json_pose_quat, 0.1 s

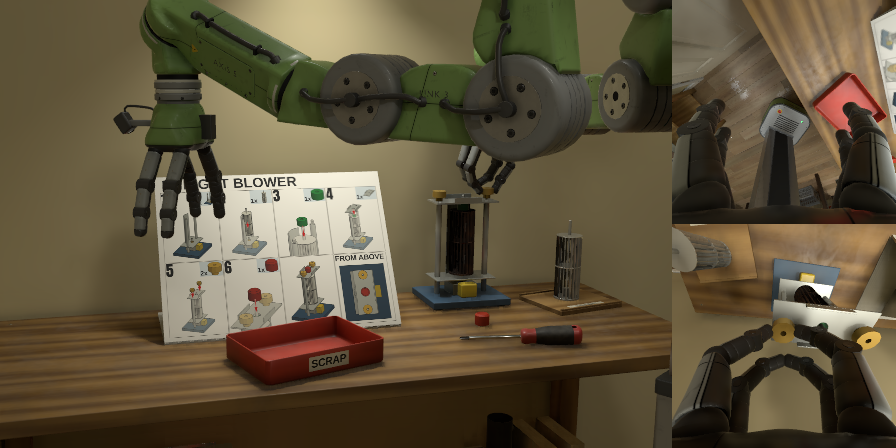R 555 -476 1082, 14 -6 -99, 41 91 0, 19, tips 19 -18 146, 18 17 146, -18 5 141, -18 -5 141. L 516 279 1113, 0 0 -100, 45 -89 0, 126, tips 18 74 147, 18 -74 147, -18 -74 147, -18 74 147. Base. Camera -372 916 1298, 68 -71 -18, -72 -69 0
{"right": {"position": [0.555, -0.476, 1.082], "rotation": [0.073, 0.207, 0.976, -0.017], "gripper": 0.019, "thumb": [0.019, -0.018, 0.146], "index": [0.018, 0.017, 0.146], "middle": [-0.018, 0.005, 0.141], "ring": [-0.018, -0.005, 0.141]}, "left": {"position": [0.516, 0.279, 1.113], "rotation": [0.001, 0.973, 0.229, -0.001], "gripper": 0.126, "thumb": [0.018, 0.074, 0.147], "index": [0.018, -0.074, 0.147], "middle": [-0.018, -0.074, 0.147], "ring": [-0.018, 0.074, 0.147]}, "base": [0.000, 0.000, 0.000]}

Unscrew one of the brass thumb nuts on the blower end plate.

{"right": {"position": [0.557, -0.467, 1.082], "rotation": [0.074, -0.048, 0.996, 0.003], "gripper": 0.005, "thumb": [0.019, 0.008, 0.133], "index": [0.018, -0.019, 0.126], "middle": [-0.018, -0.016, 0.128], "ring": [-0.018, 0.017, 0.129]}}
